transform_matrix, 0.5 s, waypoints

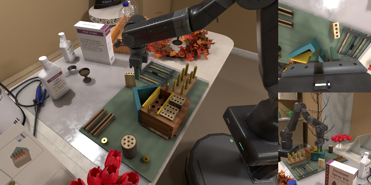R 583 -253 154, -1 0 -100, -28 -96 0, 36. Camera 610 354 671, -3 -69 -73, -100 7 -2
matrix: 0.961 -0.278 -0.008 0.583 -0.278 -0.961 0.004 -0.253 -0.008 -0.001 -1.000 0.154; gripper: 0.036

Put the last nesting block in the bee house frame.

matrix: 0.989 -0.145 0.003 0.623 -0.145 -0.989 0.000 -0.315 0.003 0.000 -1.000 0.142
